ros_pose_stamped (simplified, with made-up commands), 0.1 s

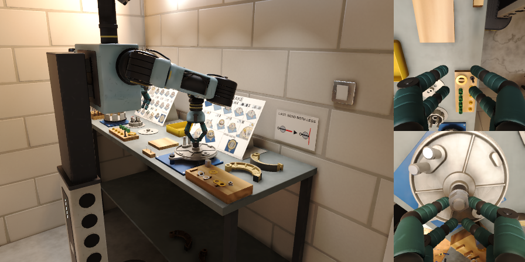R 402 -41 105, -6 -7 -100, 80 -60 0, 23, tips 18 -20 131, 19 19 131, -19 11 128, -19 -10 128. L 303 335 200, 0 0 -100, -100 -3 0, 32, tips 19 24 131, 19 -24 131, -19 -24 131, -19 23 131. Base. Camera -319 -1090 527, 55 79 -29, 82 -57 0
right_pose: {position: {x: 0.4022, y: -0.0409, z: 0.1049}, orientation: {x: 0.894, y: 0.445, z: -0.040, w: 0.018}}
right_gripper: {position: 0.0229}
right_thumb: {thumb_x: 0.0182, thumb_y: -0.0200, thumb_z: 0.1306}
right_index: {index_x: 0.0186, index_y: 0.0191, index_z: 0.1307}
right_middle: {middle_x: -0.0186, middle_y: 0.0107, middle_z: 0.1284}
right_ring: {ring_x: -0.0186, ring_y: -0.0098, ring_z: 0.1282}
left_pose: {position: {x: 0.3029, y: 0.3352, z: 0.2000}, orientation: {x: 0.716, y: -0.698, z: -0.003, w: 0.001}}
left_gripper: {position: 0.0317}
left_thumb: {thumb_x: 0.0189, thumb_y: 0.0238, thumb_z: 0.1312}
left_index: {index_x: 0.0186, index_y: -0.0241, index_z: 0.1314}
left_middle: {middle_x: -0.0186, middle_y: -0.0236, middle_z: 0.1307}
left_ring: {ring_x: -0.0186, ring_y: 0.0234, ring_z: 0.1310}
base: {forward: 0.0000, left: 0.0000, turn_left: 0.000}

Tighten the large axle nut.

right_pose: {position: {x: 0.3958, y: -0.0315, z: 0.1044}, orientation: {x: 0.989, y: 0.141, z: -0.044, w: 0.005}}
right_gripper: {position: 0.0084}
right_thumb: {thumb_x: 0.0184, thumb_y: -0.0149, thumb_z: 0.1292}
right_index: {index_x: 0.0186, index_y: 0.0101, index_z: 0.1278}
right_middle: {middle_x: -0.0186, middle_y: 0.0106, middle_z: 0.1284}
right_ring: {ring_x: -0.0186, ring_y: -0.0098, ring_z: 0.1276}
left_pose: {position: {x: 0.3028, y: 0.3352, z: 0.2000}, orientation: {x: 0.716, y: -0.698, z: -0.003, w: 0.000}}
left_thumb: {thumb_x: 0.0184, thumb_y: 0.0244, thumb_z: 0.1311}
left_index: {index_x: 0.0186, index_y: -0.0240, index_z: 0.1314}
left_middle: {middle_x: -0.0186, middle_y: -0.0242, middle_z: 0.1308}
left_ring: {ring_x: -0.0186, ring_y: 0.0239, ring_z: 0.1311}
base: {forward: 0.0002, left: 0.0000, turn_left: 0.000}
